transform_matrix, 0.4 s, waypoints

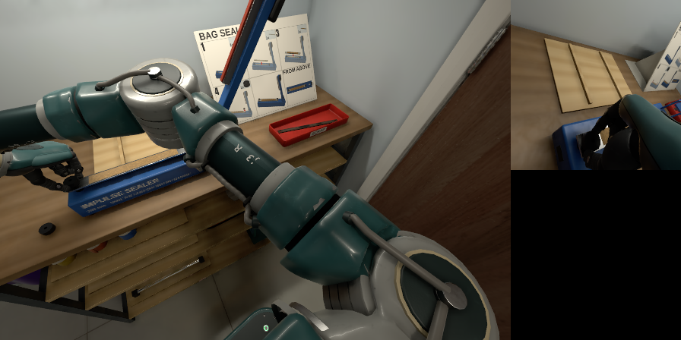R 595 106 97, 0 0 -100, 58 -82 0, 11, tips 13 29 124, 15 66 125, 6 44 64, -10 42 57, -22 42 51. Base. Camera 114 -47 471, 51 -40 -76, -62 -79 0
matrix: 0.815 0.579 0.002 0.595 0.579 -0.815 0.003 0.106 0.003 -0.001 -1.000 0.097; gripper: 0.011; thumb: 0.013 0.029 0.124; index: 0.015 0.066 0.125; middle: 0.006 0.044 0.064; ring: -0.010 0.042 0.057; little: -0.022 0.042 0.051
base: 0.000 0.000 0.000

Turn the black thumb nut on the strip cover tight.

matrix: 0.363 0.932 0.002 0.596 0.932 -0.363 0.002 0.104 0.003 0.001 -1.000 0.097; gripper: 0.015; thumb: 0.014 0.026 0.124; index: 0.015 0.069 0.126; ring: -0.009 0.041 0.058; little: -0.021 0.041 0.052
